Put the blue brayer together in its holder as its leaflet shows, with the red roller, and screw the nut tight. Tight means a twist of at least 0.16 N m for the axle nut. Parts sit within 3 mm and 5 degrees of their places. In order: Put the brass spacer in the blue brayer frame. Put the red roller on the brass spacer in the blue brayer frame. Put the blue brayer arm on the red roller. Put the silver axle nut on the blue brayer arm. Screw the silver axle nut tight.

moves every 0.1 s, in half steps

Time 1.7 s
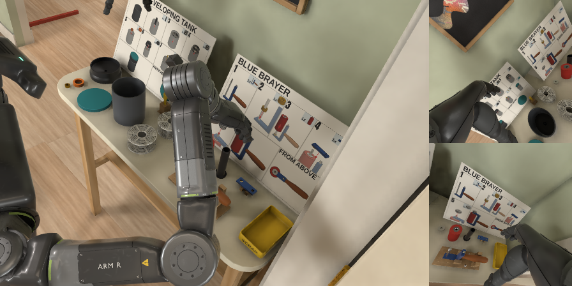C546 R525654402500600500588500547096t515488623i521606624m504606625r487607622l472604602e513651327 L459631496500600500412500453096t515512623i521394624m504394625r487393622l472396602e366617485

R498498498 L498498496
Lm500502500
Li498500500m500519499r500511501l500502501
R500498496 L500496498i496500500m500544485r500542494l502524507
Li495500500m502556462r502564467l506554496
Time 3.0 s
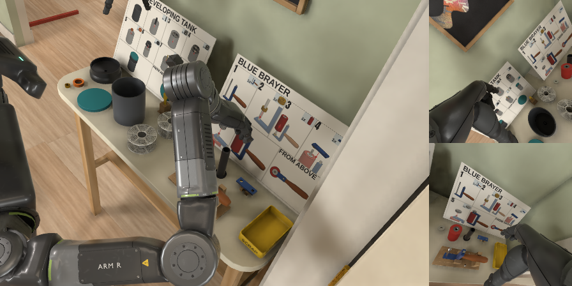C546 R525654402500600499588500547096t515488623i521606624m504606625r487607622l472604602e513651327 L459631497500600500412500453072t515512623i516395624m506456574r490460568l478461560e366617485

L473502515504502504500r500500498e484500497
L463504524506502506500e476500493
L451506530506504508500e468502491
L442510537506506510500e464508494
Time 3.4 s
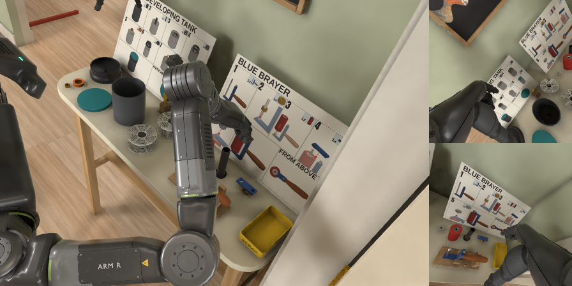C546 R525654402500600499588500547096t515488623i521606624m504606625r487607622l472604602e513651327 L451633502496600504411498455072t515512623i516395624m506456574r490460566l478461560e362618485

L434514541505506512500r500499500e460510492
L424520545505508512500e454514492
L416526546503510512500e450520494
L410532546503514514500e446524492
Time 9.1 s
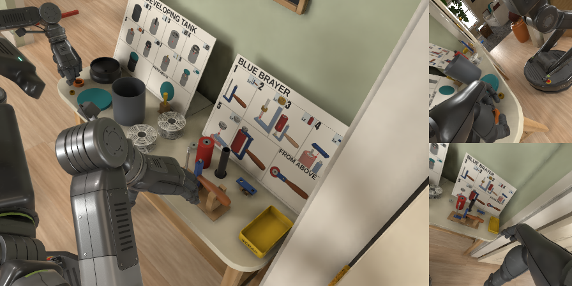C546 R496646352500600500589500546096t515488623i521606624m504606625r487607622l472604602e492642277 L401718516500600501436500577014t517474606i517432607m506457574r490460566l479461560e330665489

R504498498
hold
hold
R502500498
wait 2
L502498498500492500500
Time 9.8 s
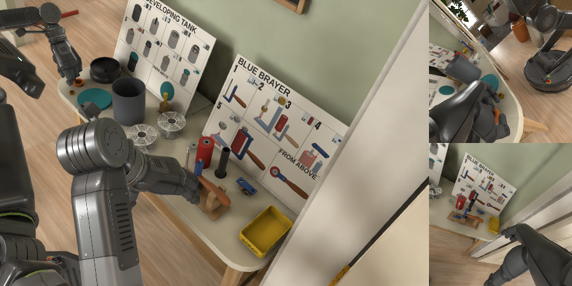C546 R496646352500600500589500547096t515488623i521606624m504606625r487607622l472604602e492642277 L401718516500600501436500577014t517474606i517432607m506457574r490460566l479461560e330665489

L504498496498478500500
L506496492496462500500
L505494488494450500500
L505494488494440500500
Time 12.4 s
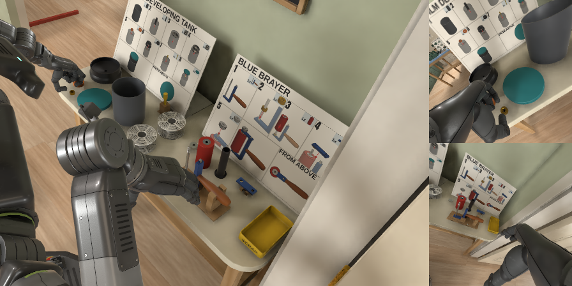C546 R496646352500600500589500547096t515488623i521606624m504606625r487607622l472604602e492642277 L407719507509599490428500431014t517474606i517432607m506457574r490460566l479461560e328625468

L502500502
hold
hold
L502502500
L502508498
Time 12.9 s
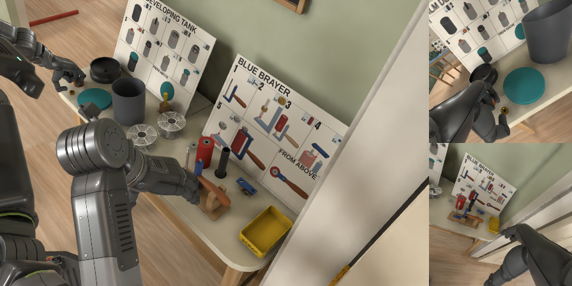C546 R496646352500600500589500547096t515488623i521606624m504606625r487607622l472604602e492642277 L407719507509599490427500431014t517474606i517432608m506457574r490460566l479461560e328626468

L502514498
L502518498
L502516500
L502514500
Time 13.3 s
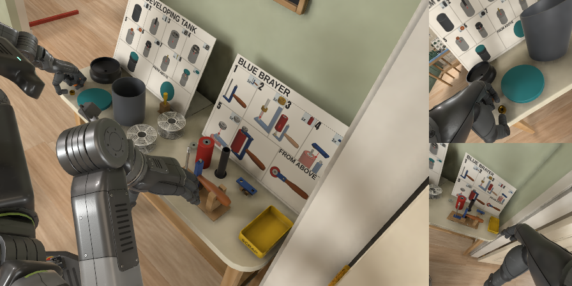C546 R496646352500600500589500547096t515488623i521606624m504606625r487607622l472604602e492642277 L408722507509599490427500431014t517474606i517432608m506457574r490460566l479461560e327629470

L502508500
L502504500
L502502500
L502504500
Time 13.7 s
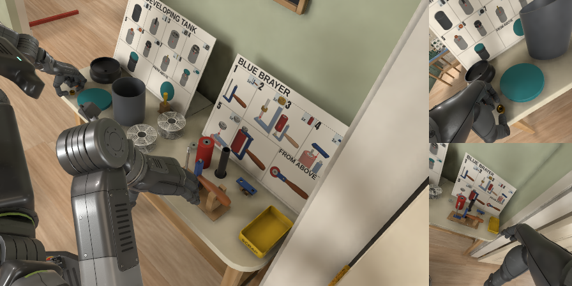C546 R496646352500600500589500547096t515488623i521606624m504606625r487607622l472604602e492642277 L408724507509599490428500431014t517474606i517432607m506457574r490460566l479461560e326631471

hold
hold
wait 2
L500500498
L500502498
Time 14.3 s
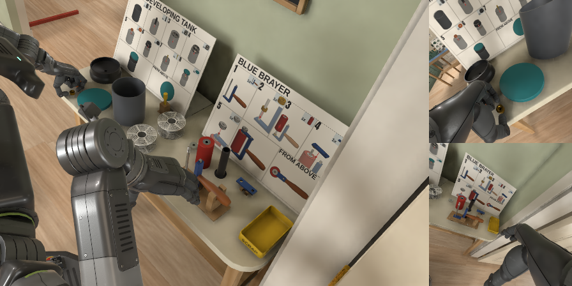C546 R496646352500600500589500547096t515488623i521606624m504606625r487607622l472604602e492642277 L408724507509599490428500431014t517474606i517432607m506457574r490460566l479461560e326632471

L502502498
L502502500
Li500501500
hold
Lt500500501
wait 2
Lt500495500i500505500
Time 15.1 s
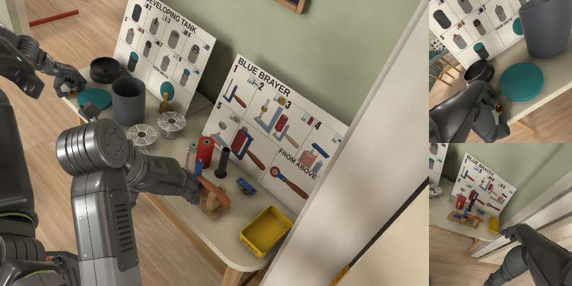C546 R496646352500600500589500547096t515488623i521606624m504606625r487607622l472604602e492642277 L408725507509599490428500431014t517474606i517433607m506457574r490460566l479461560e326632472

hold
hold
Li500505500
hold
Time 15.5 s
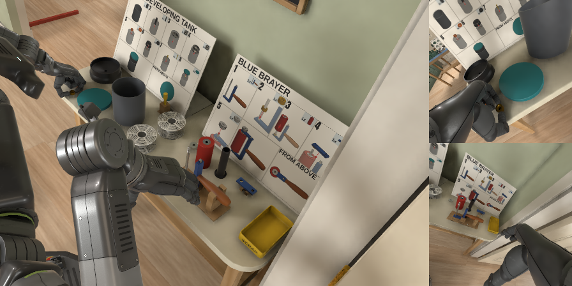C546 R496646352500600500589500547096t515488623i521606624m504606625r487607622l472604602e492642277 L408725507509599490428500431007t517469606i518437608m506457574r490460566l479461560e326632472

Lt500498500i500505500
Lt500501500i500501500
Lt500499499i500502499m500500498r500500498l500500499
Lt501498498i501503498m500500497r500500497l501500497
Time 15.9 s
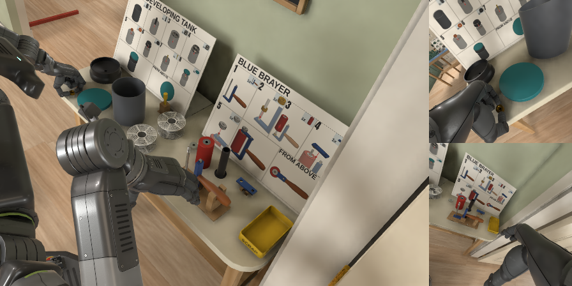C546 R496646352500600500589500547096t515488623i521606624m504606625r487607622l472604602e492642277 L408725507509599490428500431006t517470606i518439608m506457574r490460566l479461559e326632472

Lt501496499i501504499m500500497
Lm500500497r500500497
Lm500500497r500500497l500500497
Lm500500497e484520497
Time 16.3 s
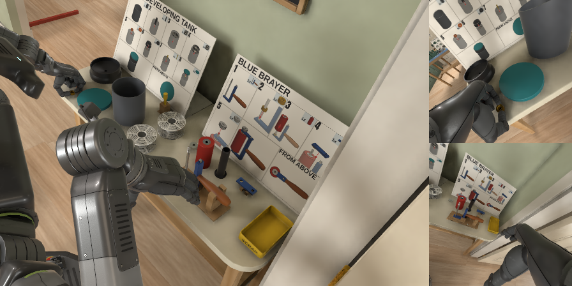C546 R496646352500600500589500547096t515488623i521606624m504606625r487607622l472604602e492642277 L408725507509599490428500431005t518468606i519440608m506457570r490460562l479461556e326632472

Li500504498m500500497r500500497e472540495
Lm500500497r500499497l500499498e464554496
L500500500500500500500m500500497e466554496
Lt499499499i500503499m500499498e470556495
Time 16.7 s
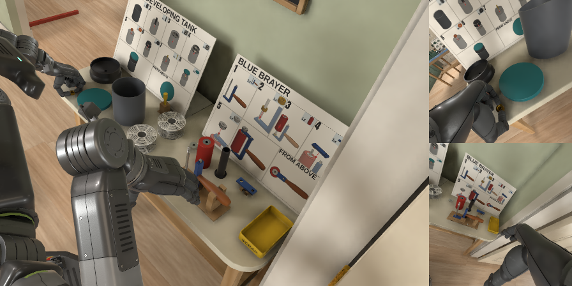C546 R496646352500600500589500547096t515488623i521606624m504606625r487607622l472604602e492642277 L408725507510599490428500431004t518468606i518440608m506457566r490459559l478460553e320641471

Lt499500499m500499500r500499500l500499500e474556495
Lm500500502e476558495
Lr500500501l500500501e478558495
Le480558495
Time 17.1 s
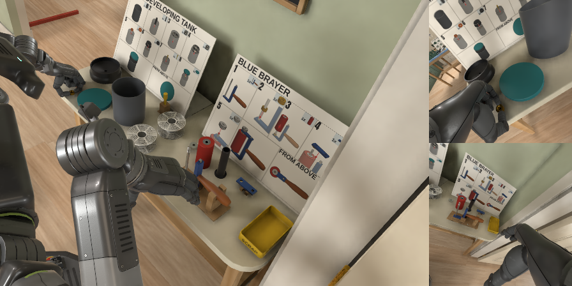C546 R496646352500600500589500547096t515488623i521606624m504606625r487607622l472604602e492642277 L408725507510599490428500431005t518468606i518440608m506456567r490459559l478459553e315652469

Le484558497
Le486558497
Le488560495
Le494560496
